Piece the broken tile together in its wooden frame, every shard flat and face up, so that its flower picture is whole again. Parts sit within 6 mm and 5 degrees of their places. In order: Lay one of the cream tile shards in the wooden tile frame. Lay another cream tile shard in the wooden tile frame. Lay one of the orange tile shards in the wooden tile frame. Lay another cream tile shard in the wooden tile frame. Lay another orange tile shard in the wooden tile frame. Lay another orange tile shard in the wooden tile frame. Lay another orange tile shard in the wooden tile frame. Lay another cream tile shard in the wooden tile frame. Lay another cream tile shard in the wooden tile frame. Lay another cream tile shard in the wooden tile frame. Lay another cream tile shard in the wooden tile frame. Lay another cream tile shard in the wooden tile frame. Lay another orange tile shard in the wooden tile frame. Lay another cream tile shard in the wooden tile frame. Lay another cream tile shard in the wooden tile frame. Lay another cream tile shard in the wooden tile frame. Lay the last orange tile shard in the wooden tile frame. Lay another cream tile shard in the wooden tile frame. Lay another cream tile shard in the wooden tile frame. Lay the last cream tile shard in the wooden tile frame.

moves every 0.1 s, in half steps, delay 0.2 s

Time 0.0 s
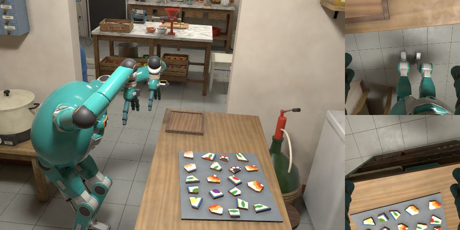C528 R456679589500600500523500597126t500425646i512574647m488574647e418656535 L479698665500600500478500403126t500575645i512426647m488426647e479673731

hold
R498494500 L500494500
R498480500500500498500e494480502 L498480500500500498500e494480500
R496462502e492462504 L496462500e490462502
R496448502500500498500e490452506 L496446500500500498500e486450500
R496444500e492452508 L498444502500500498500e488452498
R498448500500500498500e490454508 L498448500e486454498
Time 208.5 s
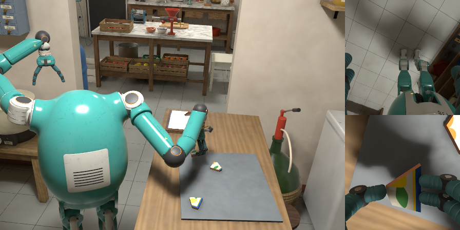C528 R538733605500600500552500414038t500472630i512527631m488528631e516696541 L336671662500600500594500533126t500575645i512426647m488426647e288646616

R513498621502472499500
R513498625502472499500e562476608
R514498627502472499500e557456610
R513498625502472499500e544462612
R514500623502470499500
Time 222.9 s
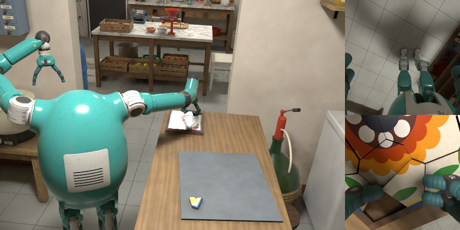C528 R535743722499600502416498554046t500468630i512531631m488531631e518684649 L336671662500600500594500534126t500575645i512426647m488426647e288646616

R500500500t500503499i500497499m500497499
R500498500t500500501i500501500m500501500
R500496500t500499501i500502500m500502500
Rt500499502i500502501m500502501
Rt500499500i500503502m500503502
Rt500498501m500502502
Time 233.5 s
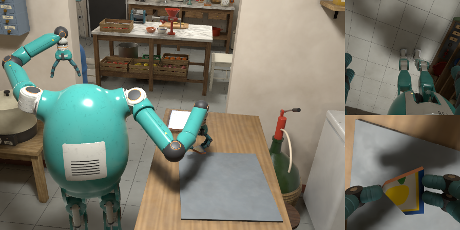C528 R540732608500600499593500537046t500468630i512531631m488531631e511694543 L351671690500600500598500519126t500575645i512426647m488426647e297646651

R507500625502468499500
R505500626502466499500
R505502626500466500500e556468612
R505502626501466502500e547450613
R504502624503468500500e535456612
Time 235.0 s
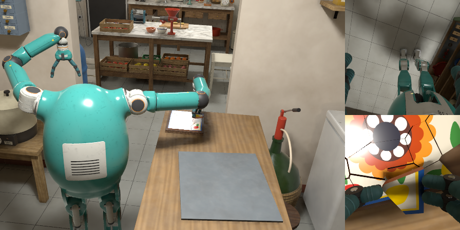C528 R543735707500600499529501596046t500468630i512531631m488531631e537677635 L351671690500600500598500519126t500575645i512426647m488426647e297646651

R497514576502480499500
R497516551502486499500
R497518527502492499500
R499514508
hold
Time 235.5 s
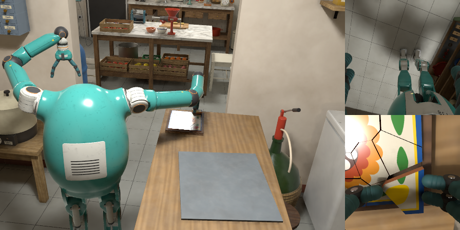C528 R543738724500600500513500599046t500468630i512531631m488531631e528682651 L351671690500600500598500519126t500575645i512426647m488426647e297646651

hold
hold
R501500502499500498500
R503502500500500497500
R502504499500500497500
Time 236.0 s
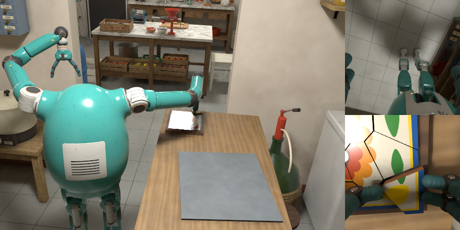C528 R543740725500600500512500599046t500468630i512531631m488531631e527683652 L351671690500600500598500519126t500575645i512426647m488426647e297646651

R502506499
R500508497
R498508494
R498504494
R498504497
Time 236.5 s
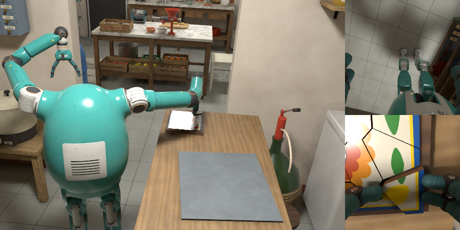C528 R543742725502600500512500599046t500468630i512531631m488531631e528684651 L351671690500600500598500519126t500575645i512426647m488426647e297646651

R499508498
R501508502
R501506502t500505498i500497499m500496499
Rt500501500i500499500m500499500
R500500500t500499502i500501500m500501500
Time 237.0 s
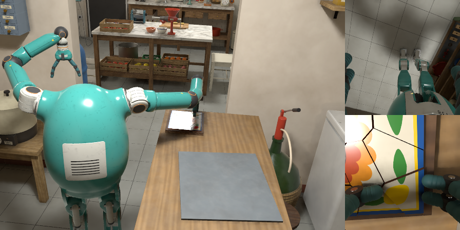C528 R543743724502600500512500599046t500468630i512531631m488531631e528685651 L351671690500600500598500519126t500575645i512426647m488426647e297646651

R500496500t500497504i500503502m500503502
R500494500
Ri500502501
Rt500499501
Rt500499500
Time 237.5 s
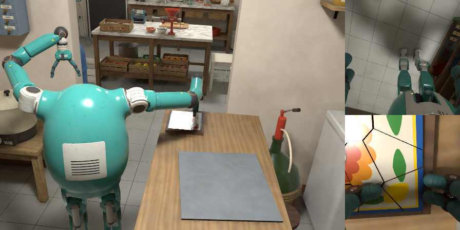C528 R543742724502600500512500599051t500466634i512533632m488534633e528684651 L351671690500600500598500519126t500575645i512426647m488426647e297646651

hold
R500498500t500499499
R500492500
R500484500t500500499i500501502m500501501
R501478502
R500478500500502500500
R498484497501506502500
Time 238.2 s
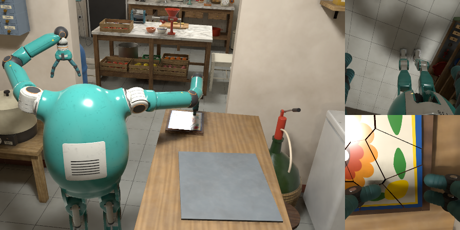C528 R543739725502600500512500599052t500465632i512534634m488535634e528683651 L351671690500600500598500519126t500575645i512426647m488426647e297646651

R496482491503516508500t500497504i500503503m500502503
R492470479503530515500
R487458468508544521500t500496506i500507509m500506509e531474449
R483452461513554525500t500488510i500512510m500512510
R479448459514558527500t500494505i500502503m500503503
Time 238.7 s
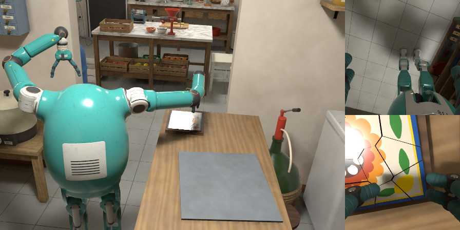C528 R542733721494600503529499596057t500463636i512537637m488537637e531681648 L351671690500600500598500519126t500575645i512426647m488426647e297646651

R479452459514554524500t500492506i500505504m500505504
R480454465517550520500t500491502i500510502m500510502
R480456465517548517500t500483502i500517503m500515503
R480454460520550518500t500499501i500501502m500501502e515532414
R479446456524558517500t500495500i500504500m500504500
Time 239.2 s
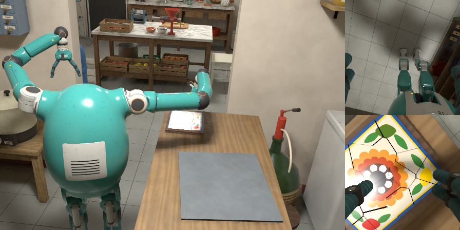C528 R535719711480594527575497566089t500447645i512553646m488553646e541674621 L351671690500600500598500519126t500575645i512426647m488426647e297646651

R478442454526560513500t500497500i500504500m500505500
R479446459527554511500t500485500i500515500m500515500
R483460468520544508500t500484501i500515501m500519500
R490476482512526504500
R495490493506512501500i500508500
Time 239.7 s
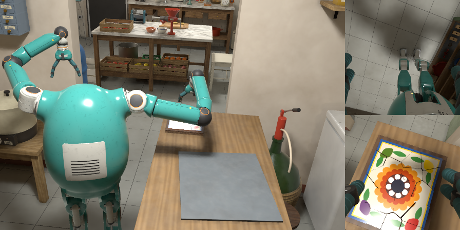C528 R530706701490583554597496524110t500436646i512563647m488563647e542684601 L351671690500600500598500519126t500575645i512426647m488426647e297646651

R497498500501504502500t500496499i500504499
hold
R500500500
hold
hold
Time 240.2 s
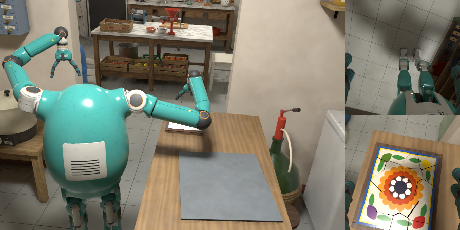C528 R529703699494581558599497515126t500425645i512573647m488574646e541687597 L351671690500600500598500519126t500575645i512426647m488426647e297646651

hold
hold
hold
hold
hold
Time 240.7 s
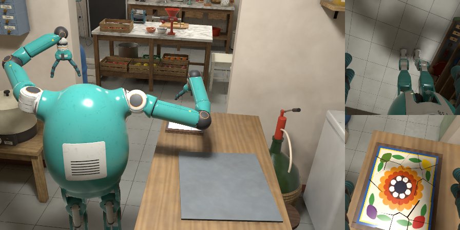C528 R529703699493581558599497515126t500425645i512574646m488574646e541687597 L351671690500600500598500519126t500575645i512426647m488426647e297646651

hold
hold
hold
hold
hold
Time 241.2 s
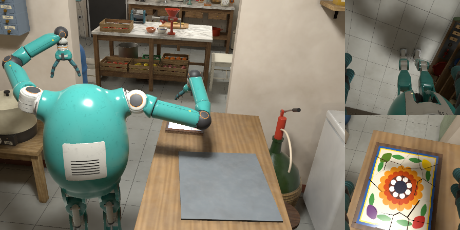C528 R529703699493581558599497515126t500425645i512574646m488574646e541687597 L351671690500600500598500519126t500575645i512426647m488426647e297646651

done
